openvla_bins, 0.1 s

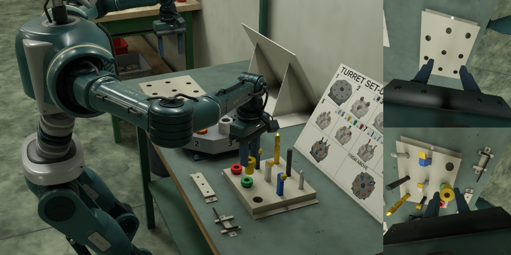R 153 82 1247, 5 88 47, -69 37 -62, 33. L -77 -283 1769, 4 88 47, -94 19 -27, 61. Base. Camera 798, -4 -88 -47

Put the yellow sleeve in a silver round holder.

119 113 141 127 107 116 54 128 128 128 128 128 128 141 128 128 128
